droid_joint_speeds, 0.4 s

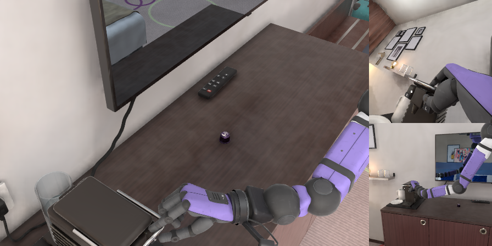R joints 5 20 62 40 12 19, 640 -240 1138, 71 -49 -50, 25 -50 83, 2, tips 15 34 122, 15 64 123, 7 36 87, -8 31 79, -18 32 70. Torso joints 518. Camera 953 51 1779, -60 -45 -66, -60 80 0

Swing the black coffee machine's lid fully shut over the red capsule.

[-0.01, -0.01, 0.10, 0.02, -0.10, -0.02, 0.65, 0.000, -0.052, 0.001, 0.000, 0.061, 0.002, 0.000, 0.000, 0.000, 0.000, 0.000, 0.000, 0.000, 0.000, 0.000, 0.000]
